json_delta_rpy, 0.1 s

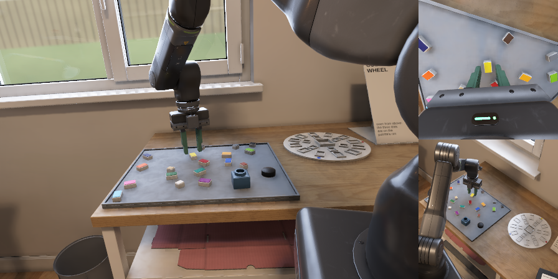R 527 412 41, 0 0 -100, 55 -83 1, 33. Base. Camera -145 159 312, 91 27 -32, 26 -96 -7

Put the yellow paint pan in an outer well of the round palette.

{"arm": {"position": {"x": 0.3, "y": 0.2, "z": -3.4}}}
